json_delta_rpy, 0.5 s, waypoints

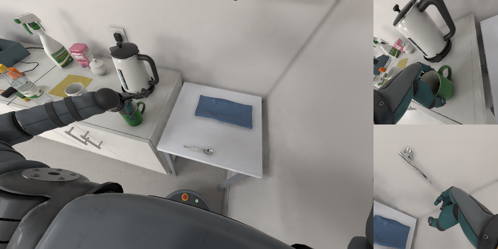R 539 21 507, 28 -24 -93, 94 -12 31, 22, tips 15 21 124, 15 72 125, 7 43 74, -10 41 66, -22 39 59. L 392 348 117, -1 0 -100, -82 -57 1, 72, tips 16 -7 125, 21 -95 127, 4 -93 125, -12 -90 122, -27 -92 108. Camera 120 21 594, 50 14 -86, 27 -96 0

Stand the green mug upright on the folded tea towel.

{"right": {"position": {"x": 0.1, "y": 0.1, "z": 0.0}, "thumb": {"thumb_x": -0.6, "thumb_y": -0.4, "thumb_z": 0.6}, "index": {"index_x": -0.1, "index_y": -0.2, "index_z": 0.0}, "middle": {"middle_x": 0.0, "middle_y": 0.1, "middle_z": 0.2}, "ring": {"ring_x": 0.0, "ring_y": 0.0, "ring_z": 0.1}, "little": {"little_x": 0.2, "little_y": 0.0, "little_z": 0.0}}, "left": {"position": {"x": 0.7, "y": 0.1, "z": 0.0}, "rotation": {"roll": 0.2, "pitch": -0.3, "yaw": -0.1}, "grip": 0.62, "thumb": {"thumb_x": 1.8, "thumb_y": -38.4, "thumb_z": -8.0}, "index": {"index_x": -0.4, "index_y": 11.3, "index_z": 2.7}, "middle": {"middle_x": 0.3, "middle_y": 13.9, "middle_z": -0.6}, "ring": {"ring_x": 0.0, "ring_y": -0.8, "ring_z": 0.0}, "little": {"little_x": 0.1, "little_y": -0.5, "little_z": 0.1}}}
